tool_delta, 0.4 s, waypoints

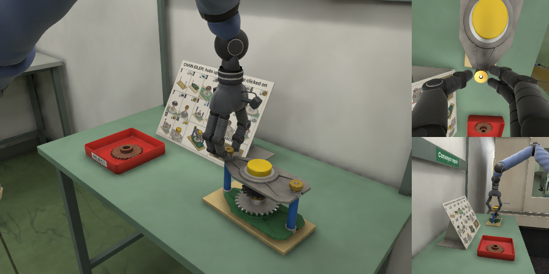R 57 407 774, 0 100 0, -69 0 -72, 32, tips 0 -28 177, 15 26 178, -15 27 178. Base. Camera 562, 0 44 90, 100 0 0

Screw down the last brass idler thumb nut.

R499501499500500409501t500500500i500500500m500500500 B500500500
